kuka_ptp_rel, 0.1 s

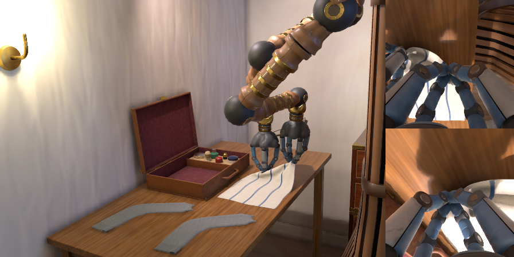R joints -56 76 143 117 134 54 -2, 416 -216 813, 0 -1 -100, -17 99 -1, 2, tips 0 -10 180, 9 -2 178, -1 12 179, -11 3 179. L joints 3 46 -107 109 39 -92 146, 281 -181 879, 7 -2 -100, -84 -54 -5, 3, tips 0 9 179, 11 -5 179, -1 -13 179, -11 2 179. Torso joints 523. Base. Camera -35 1590 1484, 40 -88 -25, -92 -40 -5

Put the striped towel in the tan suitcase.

R: PTP_REL {A1 -0.87, A2 -0.15, A3 -1.29, A4 0.63, A5 -0.92, A6 1.57, A7 -0.17}
R: GRIP(0.0)
L: GRIP(0.0)
